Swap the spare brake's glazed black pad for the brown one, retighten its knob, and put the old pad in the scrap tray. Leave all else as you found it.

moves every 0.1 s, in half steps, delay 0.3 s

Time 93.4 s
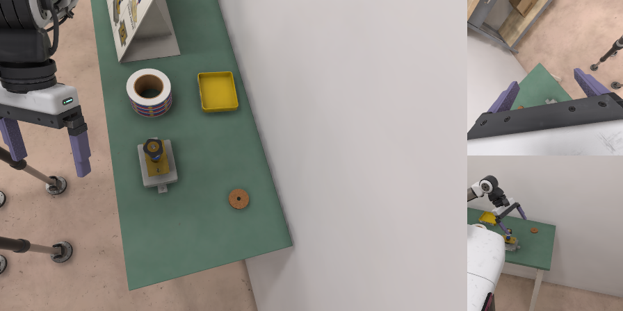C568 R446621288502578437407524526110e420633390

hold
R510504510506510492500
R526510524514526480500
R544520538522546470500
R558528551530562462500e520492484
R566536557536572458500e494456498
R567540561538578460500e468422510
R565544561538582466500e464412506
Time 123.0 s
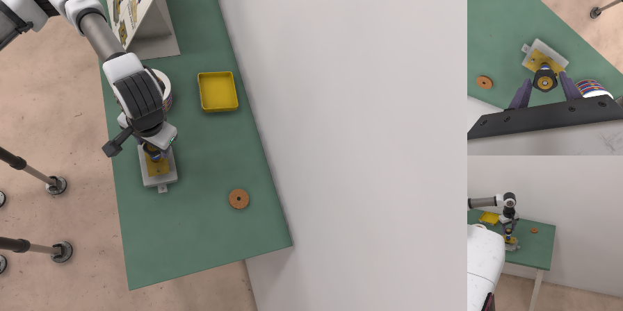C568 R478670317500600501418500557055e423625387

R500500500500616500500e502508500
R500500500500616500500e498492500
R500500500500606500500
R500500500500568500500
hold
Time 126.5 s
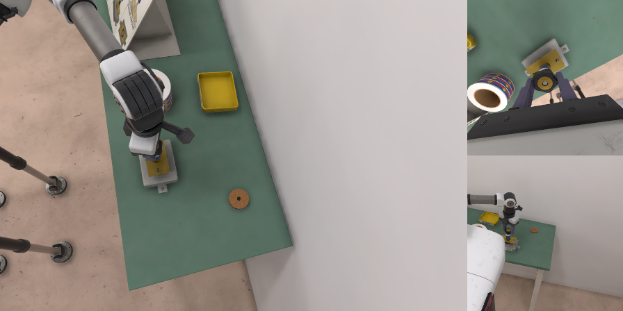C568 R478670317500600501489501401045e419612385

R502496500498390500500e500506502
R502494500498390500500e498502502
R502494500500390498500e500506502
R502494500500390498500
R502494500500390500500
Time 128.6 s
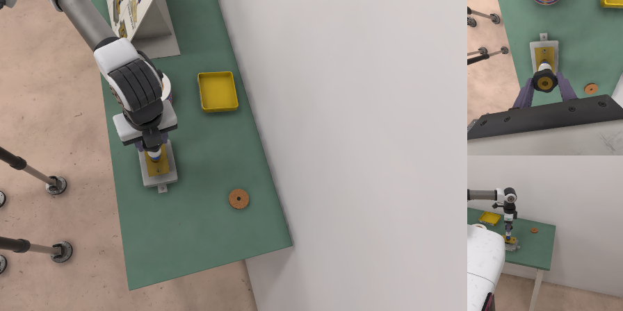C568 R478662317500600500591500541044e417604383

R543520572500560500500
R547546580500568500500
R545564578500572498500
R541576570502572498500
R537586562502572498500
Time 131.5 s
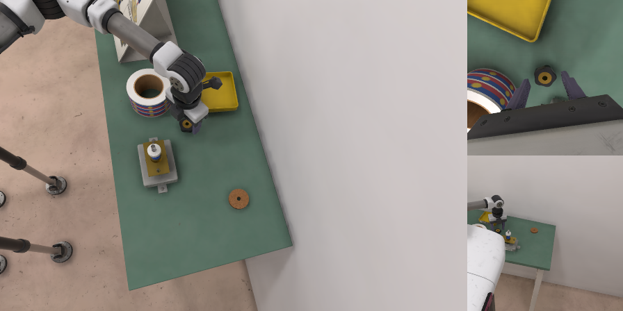C568 R497692347501600499570498429062e417633392

R482408460492578460500
R474414450496576458500
R467426438500574454500e460532520
R461438426502572450500e466540516
R455458420506568448500e468548514
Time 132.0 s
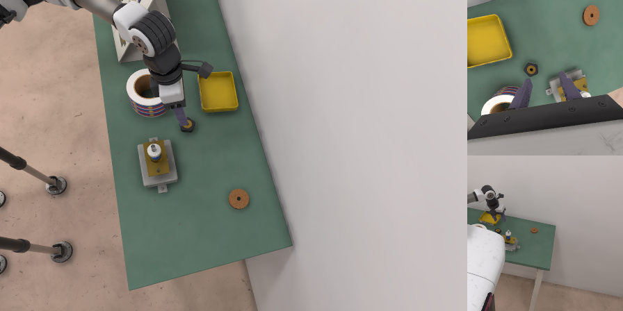C568 R494667340526594480505478403048e405631398

R453478420508562450500
R461504434506544464500
R472526454504522480500
R484540476502508492500
R494540492
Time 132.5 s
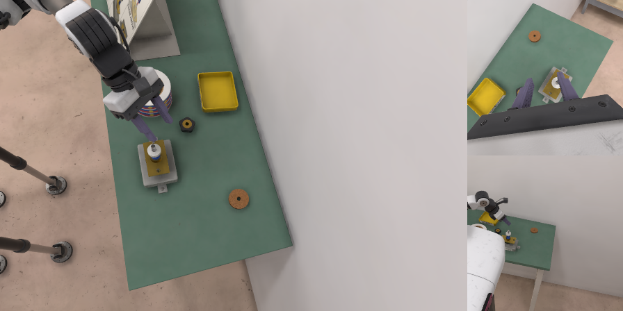C568 R483655320547579462442496419047e396641402

R500528500
hold
hold
hold
hold
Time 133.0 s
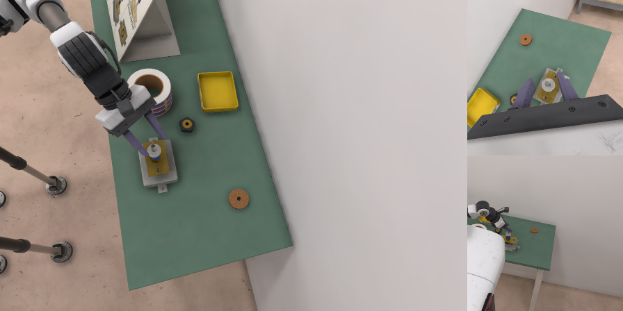C568 R480663316550577460437501423047e393649403

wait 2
R498520500
R498540500
R498544500
R500536498
R500520500
R500508500
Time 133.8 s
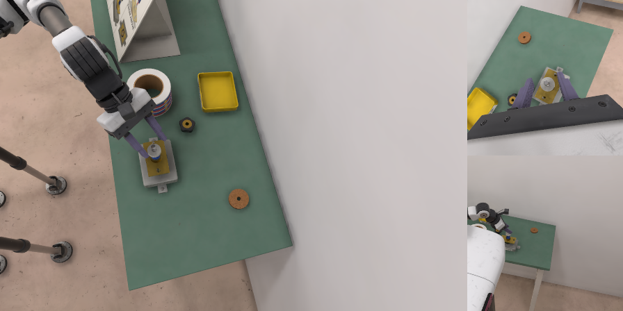C568 R480667316550577460437500423047e392651403

hold
R500500500500500500471
hold
hold
hold
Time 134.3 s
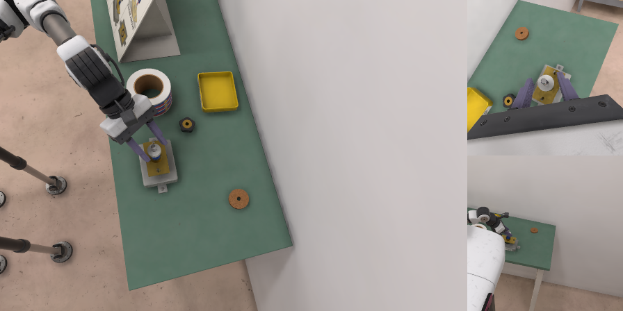C568 R480672316550577460437500423047e392654403

hold
hold
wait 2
R500496500
R500480500
R500464500
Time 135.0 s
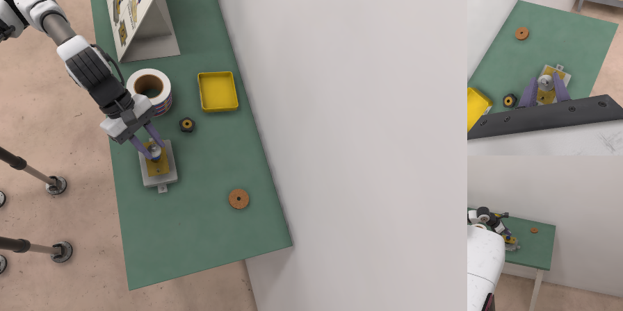C568 R480672316550577460437500423031e391654403

R500452500
R500450500
R500468498
hold
R500500500
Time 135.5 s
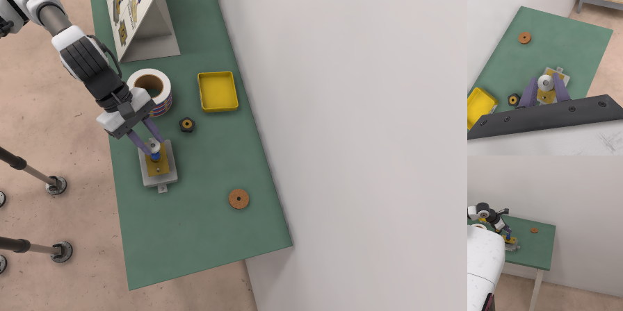C568 R480664316550577460437500422031e393650403

hold
R500498496
R504494476500502500500
R508492452500506500500
R513502424500508500500
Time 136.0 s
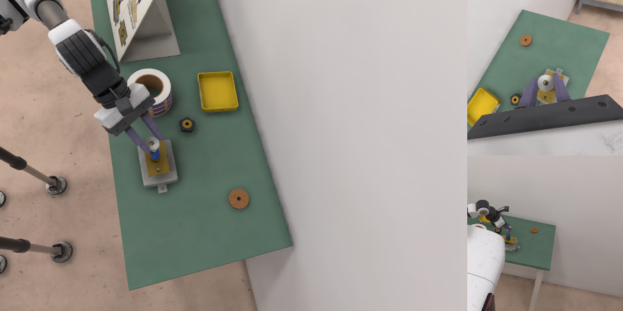C568 R480662316550577460437500423031e394647403

R517516404500508500500
R519528394500508500500
R517534394500508500500
R515542398500508500500
R515548402498508500500e579522443
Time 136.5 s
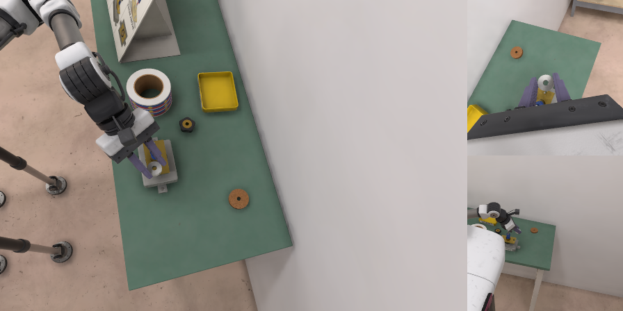C568 R482662301547577458433500426031e407644398

R517558406498508500500
R515566412500510500500
R511578426500508498500
R509584442500508498500
R506580466
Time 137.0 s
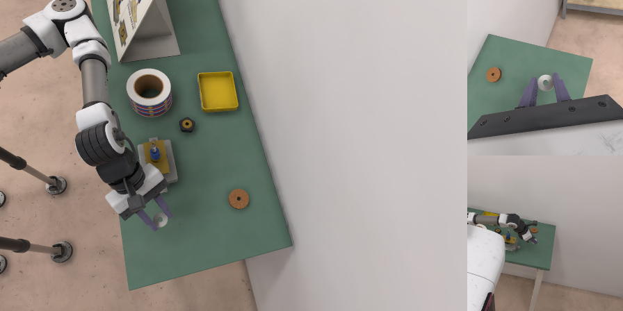C568 R487676272543577454427500432031e429646384

R502568486
R500550498
R500534502
R500518502
hold
